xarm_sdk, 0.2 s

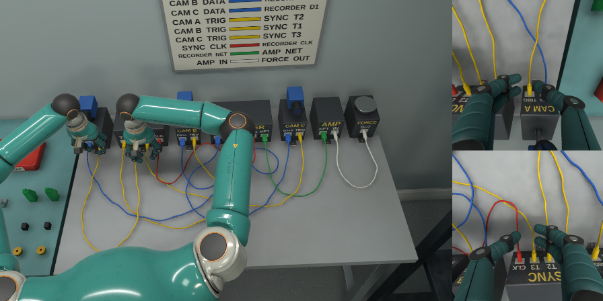R 531 -76 873, 0 0 -100, 18 98 0, 21, tips 0 -20 145, 12 19 147, -12 18 146. L 596 83 878, 12 -3 -99, 24 97 0, 20, tips 0 19 146, 12 -18 147, -12 -18 146. Base. Camera -238 -202 1913, 57 -10 -81, -21 -98 -3
right.set_servo_cartesian([530.5, -76.3, 873.1, 179.8, 0.0, 169.5])
right.set_gripper_position(142)
right.move_thumb(0.0, -19.6, 145.4)
right.move_index(11.5, 18.6, 146.9)
right.move_middle(-11.5, 18.4, 146.3)
left.set_servo_cartesian([596.3, 83.1, 878.0, -179.9, 7.0, 166.4])
left.set_gripper_position(137)
left.move_thumb(0.0, 19.2, 145.7)
left.move_index(11.5, -18.3, 146.5)
left.move_middle(-11.5, -18.2, 146.4)
base.move(0.0, 0.0, 0.0)

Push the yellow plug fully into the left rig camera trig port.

right.set_servo_cartesian([510.8, -72.9, 886.1, 179.8, 0.1, 169.6])
right.move_thumb(0.0, -20.4, 145.7)
right.move_index(11.5, 18.1, 146.4)
right.move_middle(-11.5, 19.3, 146.3)
left.set_servo_cartesian([553.7, 92.9, 890.9, -180.0, 4.1, 167.8])
left.set_gripper_position(138)
left.move_thumb(0.0, 18.7, 145.7)
left.move_index(11.5, -18.6, 146.8)
left.move_middle(-11.5, -18.7, 147.1)
base.move(0.1, -0.1, 0.0)
